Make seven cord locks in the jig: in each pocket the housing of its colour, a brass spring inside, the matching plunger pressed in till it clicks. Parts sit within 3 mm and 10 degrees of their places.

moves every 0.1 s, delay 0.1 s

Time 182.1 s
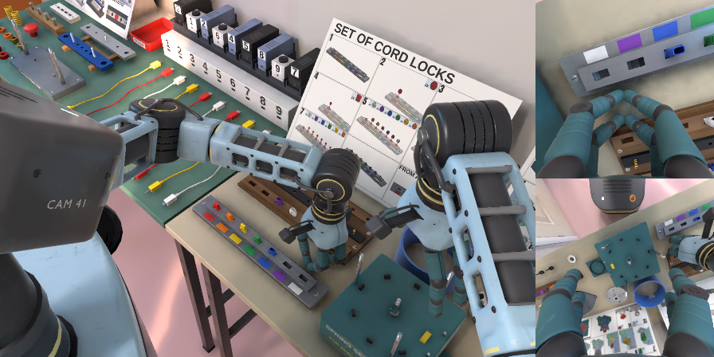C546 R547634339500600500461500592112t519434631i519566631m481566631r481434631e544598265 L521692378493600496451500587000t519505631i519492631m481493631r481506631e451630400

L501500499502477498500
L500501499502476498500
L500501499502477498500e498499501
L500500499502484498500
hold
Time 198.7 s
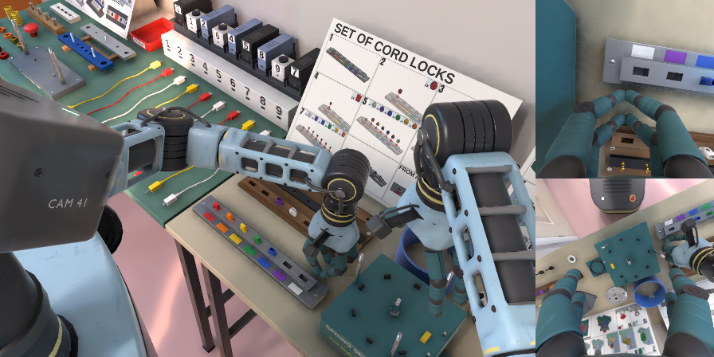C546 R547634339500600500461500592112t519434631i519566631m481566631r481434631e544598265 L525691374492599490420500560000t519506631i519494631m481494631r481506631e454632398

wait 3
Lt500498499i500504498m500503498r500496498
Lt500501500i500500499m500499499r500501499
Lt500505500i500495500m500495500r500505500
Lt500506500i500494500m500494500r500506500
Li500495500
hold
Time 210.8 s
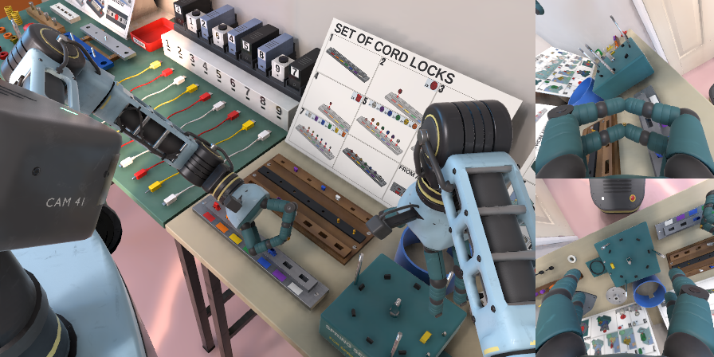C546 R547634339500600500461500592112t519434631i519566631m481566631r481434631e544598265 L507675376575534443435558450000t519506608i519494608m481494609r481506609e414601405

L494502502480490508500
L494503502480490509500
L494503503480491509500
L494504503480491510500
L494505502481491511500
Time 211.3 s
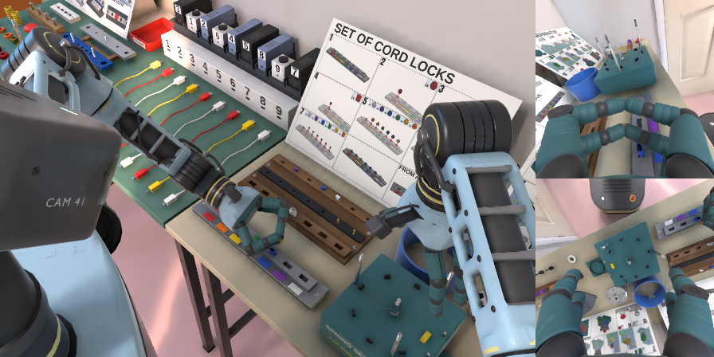C546 R547634339500600500461500592112t519434631i519566631m481566631r481434631e544598265 L505676377579526445439533428000t519506608i519494608m481494609r481506609e414602405

L494505502482491511500
L495505502484492510500
L495505502486494508500
L497504501491496505500
hold
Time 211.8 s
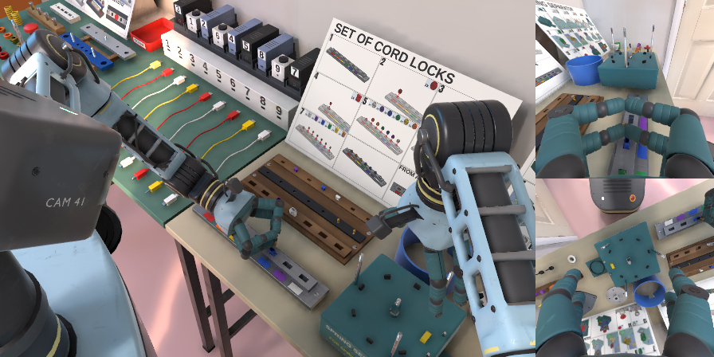C546 R547634339500600500461500592112t519434631i519566631m481566631r481434631e544598265 L503679379582524448445503416000t519506608i519494608m481494609r481506609e414603405

hold
hold
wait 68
L498501498
L498502498
L498503498
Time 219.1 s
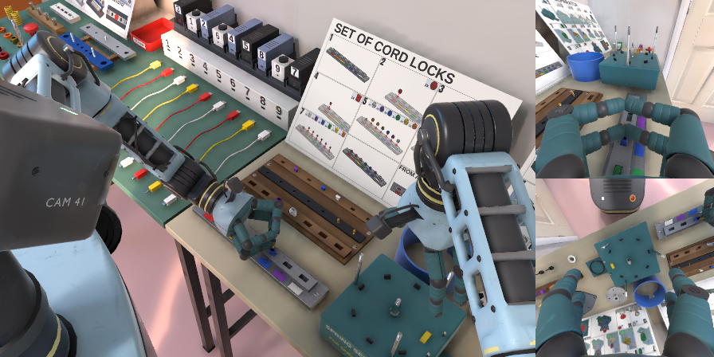C546 R547634339500600500461500592112t519434631i519566631m481566631r481434631e544598265 L502680379582524448446500416000t519506608i519494608m481494609r481506609e414603405

L498503499
L499502499
hold
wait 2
L499500499
L499501499
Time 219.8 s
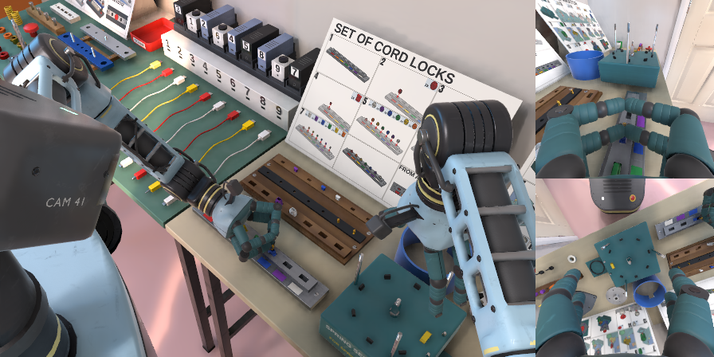C546 R547634339500600500461500592112t519434631i519566631m481566631r481434631e544598265 L502681379582524448446500416000t519506608i519494608m481494609r481506609e414604405

L499502499
L500503498
hold
L500502498
L499501499
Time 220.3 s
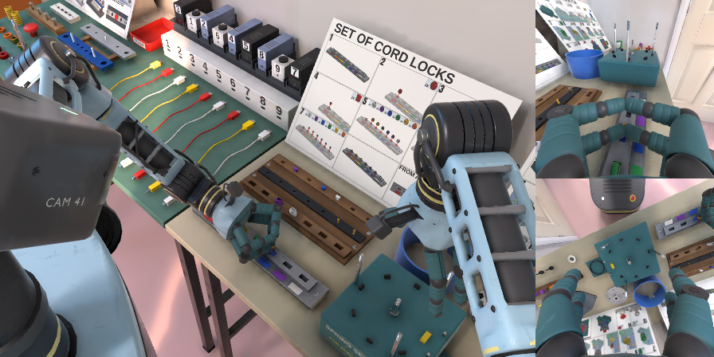C546 R547634339500600500461500592112t519434631i519566631m481566631r481434631e544598265 L502682379582524448446500416000t519506608i519494608m481494609r481506609e414605405

hold
hold
hold
hold
Lt500500499i500501499m500501499r500499499
Lt500503500i500497500m500497500r500503500
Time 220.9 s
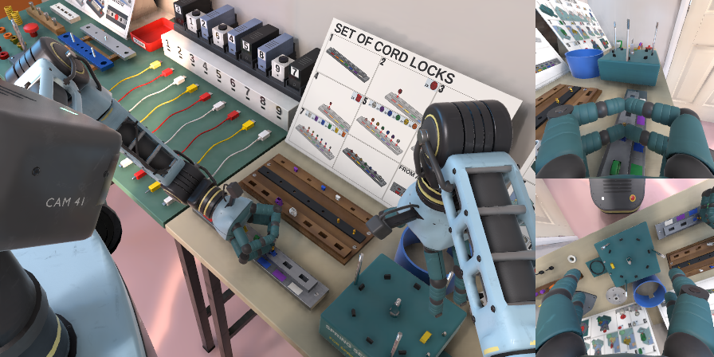C546 R547634339500600500461500592112t519434631i519566631m481566631r481434631e544598265 L502682379582524448446500416000t519506608i519494608m481494609r481506609e414606405

Lt500506500i500495500m500494500r500506500
hold
Lt500503501i500496501
Lt500502501
L499498499
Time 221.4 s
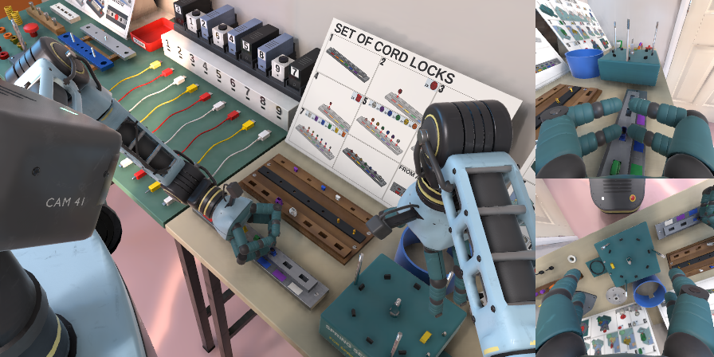C546 R547634339500600500461500592112t519434631i519566631m481566631r481434631e544598265 L502682379582524448446500416007t519512609i519488609m481488609r481512609e414606405

L499497499i500499500
L498494500
L498490500
L497486500
L497483500
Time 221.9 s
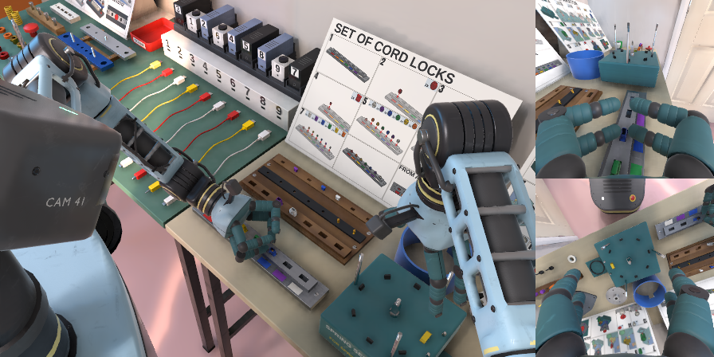C546 R547634339500600500461500592112t519434631i519566631m481566631r481434631e544598265 L502680379582524448446500416009t519513609i519487609m481488609r481512609e414604405

L498486500
hold
hold
hold
hold
L500499502505501500500
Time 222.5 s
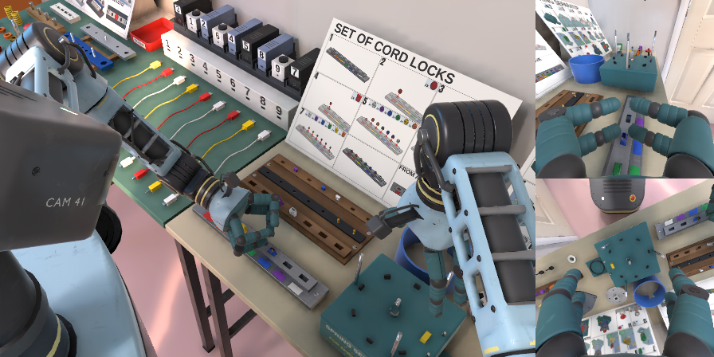C546 R547634339500600500461500592112t519434631i519566631m481566631r481434631e544598265 L501676380582524448446500416009t519513609i519487609m481488609r481512609e413599405

L501498505511503500500
L503497508517505499500
L504497509520507498500
L504497511522509498500
L505497512523509497500
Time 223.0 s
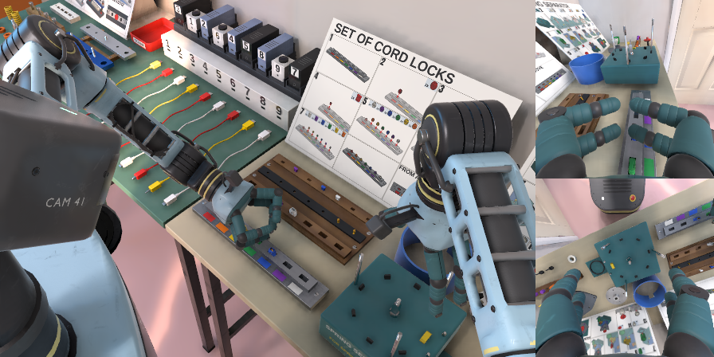C546 R547634339500600500461500592112t519434631i519566631m481566631r481434631e544598265 L502676382579533448442516420009t519513609i519487609m481488609r481512609e413597405

L505496512523510496500
L505496511522511496500
L505496511522511496500
L506496511521511495500
L506495511521512495500
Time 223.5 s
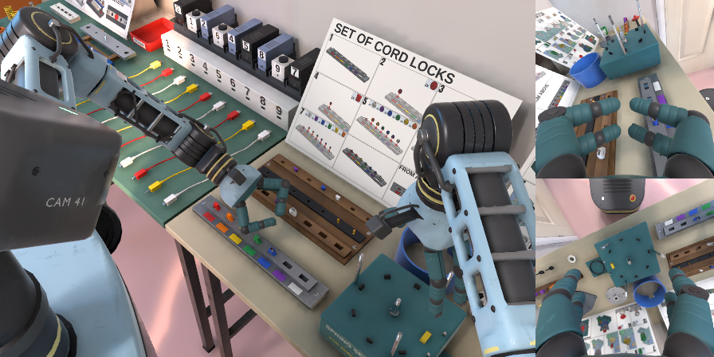C546 R547634339500600500461500592112t519434631i519566631m481566631r481434631e544598265 L504675388574545449433542439009t519513609i519487609m481488609r481512609e413594405

L506495510521513495500
L506495510521513495500
L506495509520513495500
L506496509520514495500
L506496509520514495500
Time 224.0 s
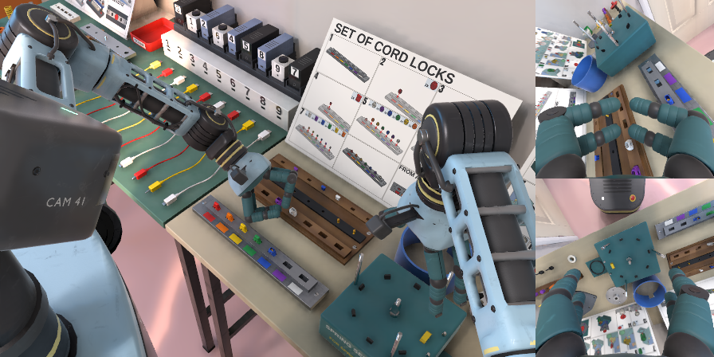C546 R547634339500600500461500592112t519434631i519566631m481566631r481434631e544598265 L507674393567555451427562470009t519513609i519487609m481488609r481512609e414592405

L506496509519515495500
L506495509519515495500
L506496508519515495500
L506496508519515495500
L506496508518516495500
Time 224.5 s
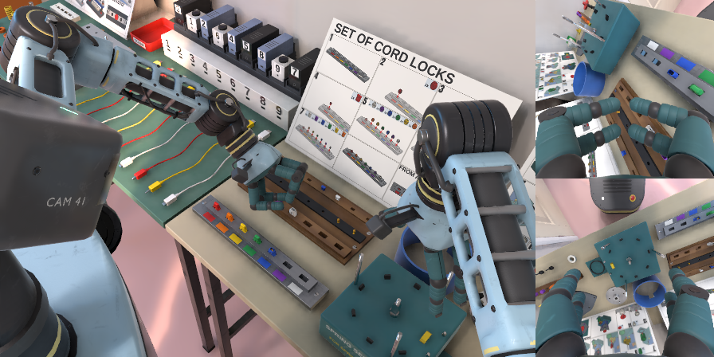C546 R547634339500600500461500592112t519434631i519566631m481566631r481434631e544598265 L510673396562563453429570500009t519513609i519487609m481488609r481512609e415593405

L506496508518517495500
L506496507518517495500
L506497507517517495500
L506497506517517495500
L506497506517517495500
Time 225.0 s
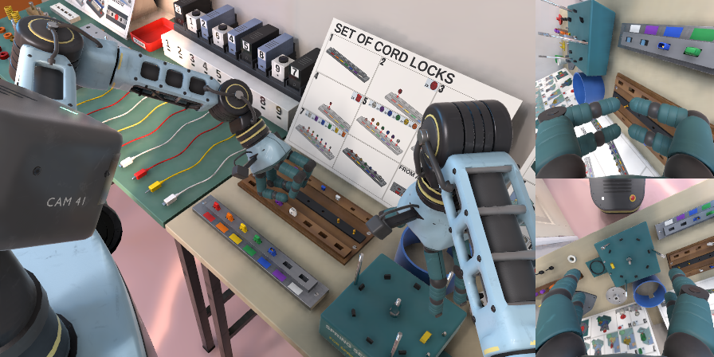C546 R547634339500600500461500592112t519434631i519566631m481566631r481434631e544598265 L512672400555570456438571534009t519513609i519487609m481488609r481512609e416597406

L506497506517518495500
L506497506516518495500
L505498506516518495500
L505498505515518495500
L505499505515519496500
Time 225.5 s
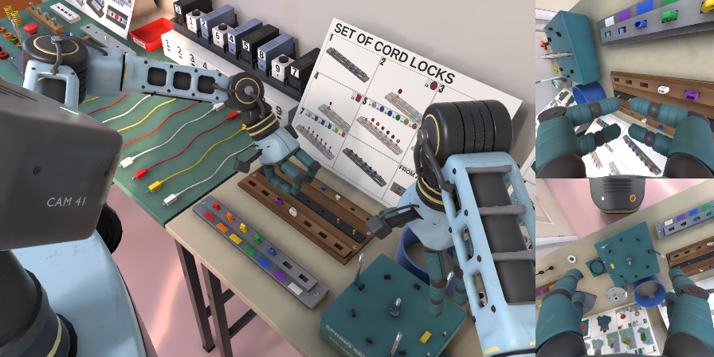C546 R547634339500600500461500592112t519434631i519566631m481566631r481434631e544598265 L515671403550576459456563564009t519513609i519487609m481488609r481512609e417604406

L505499504515519496500e508517500
L505499505515520496500e509516500
L505500504515520496500
L505500504514520496500
L505500504514520496500
